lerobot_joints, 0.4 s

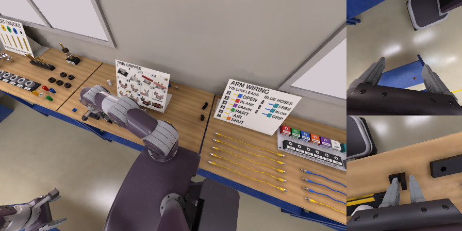R joints 11 74 15 46 0 45 82, 582 -294 43, 0 0 -100, 100 -5 0, 26. L joints 1 19 33 105 0 23 56, 398 195 182, 0 0 -100, -84 54 0, 89. Torso joints 848. Base. Head -69 61. Camera -33 -62 856, 17 -46 -87, -93 -36 0
{"right_j1.pos": 11.4, "right_j2.pos": 74.1, "right_j3.pos": 14.8, "right_j4.pos": 45.8, "right_j5.pos": 0.0, "right_j6.pos": 45.1, "right_j7.pos": 81.8, "right_grip.pos": 27, "left_j1.pos": 1.2, "left_j2.pos": 18.7, "left_j3.pos": 33.2, "left_j4.pos": 105.0, "left_j5.pos": 0.0, "left_j6.pos": 22.8, "left_j7.pos": 56.3, "left_grip.pos": 95, "t1.pos": 847.7, "forward.pos": 0.0, "left.pos": 0.0, "turn_left.pos": 0.0, "pan.pos": -69.2, "tilt.pos": 60.6}

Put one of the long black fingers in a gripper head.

{"right_j1.pos": 11.3, "right_j2.pos": 73.8, "right_j3.pos": 14.9, "right_j4.pos": 46.0, "right_j5.pos": 0.0, "right_j6.pos": 45.1, "right_j7.pos": 81.8, "right_grip.pos": 0, "left_j1.pos": 1.2, "left_j2.pos": 18.7, "left_j3.pos": 33.2, "left_j4.pos": 105.1, "left_j5.pos": 0.0, "left_j6.pos": 22.8, "left_j7.pos": 56.3, "left_grip.pos": 95, "t1.pos": 847.7, "forward.pos": 0.0, "left.pos": 0.0, "turn_left.pos": 0.0, "pan.pos": -69.1, "tilt.pos": 60.6}
